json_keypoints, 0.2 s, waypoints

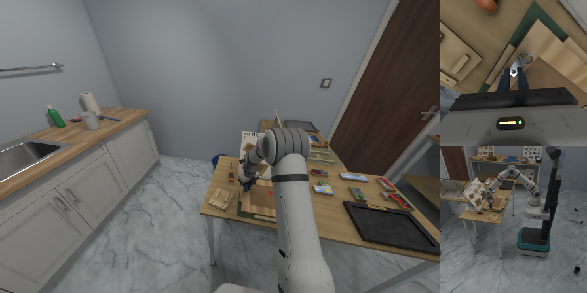R 616 112 841, -1 0 -100, 62 -79 0, 15. Base. Camera 11 166 1531, 82 15 -55, 18 -98 0
{"arm": {"points": [617.1, 112.4, 961.0, 605.5, 126.2, 841.1, 626.9, 98.7, 840.9]}, "base": [0.0, 0.0, 0.000]}

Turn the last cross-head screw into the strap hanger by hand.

{"arm": {"points": [617.2, 112.4, 961.4, 605.3, 126.0, 841.5, 627.3, 98.9, 841.3]}, "base": [-0.2, 0.0, 0.000]}
